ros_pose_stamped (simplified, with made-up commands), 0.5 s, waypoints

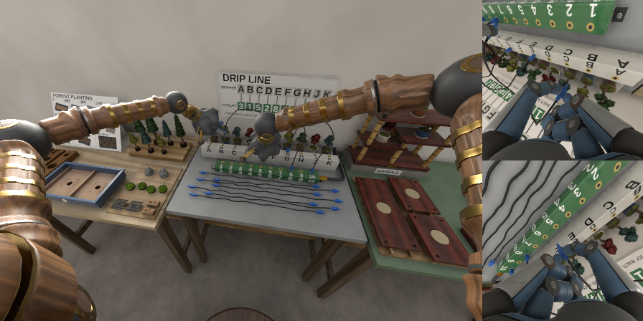R 768 17 145, 51 0 -86, 86 2 51, 0, tips 0 32 124, 14 1 176, 0 -28 67, -15 1 176. L 855 222 182, 48 -47 -74, -52 52 -67, 0, tips 0 -32 124, 15 0 176, 0 28 67, -14 -1 176. Base. Camera 119 16 703, 72 12 -68, 16 -99 0
right_pose: {position: {x: 0.7676, y: 0.0165, z: 0.1451}, orientation: {x: 0.674, y: 0.689, z: 0.185, w: 0.189}}
right_gripper: {position: 0.0000}
right_thumb: {thumb_x: 0.0000, thumb_y: 0.0323, thumb_z: 0.1240}
right_index: {index_x: 0.0141, index_y: 0.0007, index_z: 0.1759}
right_middle: {middle_x: -0.0001, middle_y: -0.0280, middle_z: 0.0671}
right_ring: {ring_x: -0.0147, ring_y: 0.0006, ring_z: 0.1761}
left_pose: {position: {x: 0.8545, y: 0.2224, z: 0.1817}, orientation: {x: -0.358, y: 0.861, z: -0.333, w: 0.141}}
left_gripper: {position: 0.0000}
left_thumb: {thumb_x: 0.0000, thumb_y: -0.0324, thumb_z: 0.1240}
left_index: {index_x: 0.0145, index_y: -0.0004, index_z: 0.1761}
left_middle: {middle_x: -0.0001, middle_y: 0.0276, middle_z: 0.0671}
left_ring: {ring_x: -0.0141, ring_y: -0.0009, ring_z: 0.1761}
base: {forward: 0.0000, left: 0.0000, turn_left: 0.000}

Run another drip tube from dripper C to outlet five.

right_pose: {position: {x: 0.7706, y: 0.0231, z: 0.0871}, orientation: {x: 0.638, y: 0.663, z: 0.281, w: 0.273}}
right_thumb: {thumb_x: 0.0000, thumb_y: 0.0339, thumb_z: 0.1200}
right_index: {index_x: 0.0096, index_y: 0.0006, index_z: 0.1734}
right_middle: {middle_x: 0.0009, middle_y: 0.0084, middle_z: 0.0262}
right_ring: {ring_x: -0.0098, ring_y: 0.0008, ring_z: 0.1733}
left_pose: {position: {x: 0.8626, y: 0.2035, z: 0.1217}, orientation: {x: -0.357, y: 0.858, z: -0.341, w: 0.140}}
left_gripper: {position: 0.0002}
left_thumb: {thumb_x: 0.0000, thumb_y: -0.0339, thumb_z: 0.1192}
left_index: {index_x: 0.0099, index_y: -0.0006, index_z: 0.1734}
left_middle: {middle_x: 0.0010, middle_y: -0.0082, middle_z: 0.0262}
left_ring: {ring_x: -0.0090, ring_y: -0.0011, ring_z: 0.1734}
base: {forward: -0.0001, left: 0.0001, turn_left: 0.000}
